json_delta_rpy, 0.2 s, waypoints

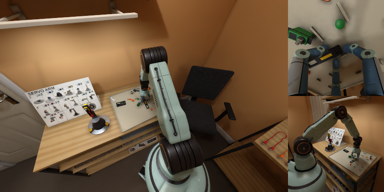R 427 -303 822, 0 -1 -100, 5 -100 1, 39, tips 0 -28 147, 24 14 147, -24 14 147. Base. Head -48 48. Camera 23 151 1553, 45 -50 -74, -74 -67 0

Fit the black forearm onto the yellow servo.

{"arm": {"position": {"x": -0.2, "y": 0.2, "z": -3.4}, "rotation": {"roll": 0.4, "pitch": 0.3, "yaw": 0.0}, "grip": 0.27, "thumb": {"thumb_x": 0.0, "thumb_y": -0.3, "thumb_z": -0.6}, "index": {"index_x": 0.3, "index_y": 0.0, "index_z": -0.6}, "middle": {"middle_x": -0.2, "middle_y": -0.1, "middle_z": -0.1}}, "base": {"forward": -0.1, "left": -0.2, "turn_left": 0.0}, "head": {"pan": 0.2, "tilt": 0.0}}
